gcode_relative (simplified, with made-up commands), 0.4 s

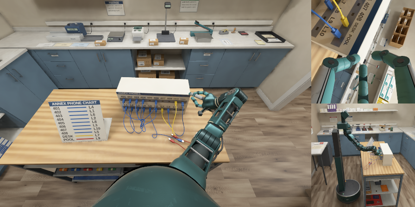R 625 -234 260, 76 55 -35, 43 -2 90, 24, tips 0 -16 152, 25 14 153, -14 8 152. Base. Head 0 50. Camera 107 0 802, 64 0 -77, 0 -100 0

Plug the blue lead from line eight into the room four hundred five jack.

G91 G1 X-12.8 Y0.9 Z-21.2 A-13.7 B0.9 C-1.2 S24.0
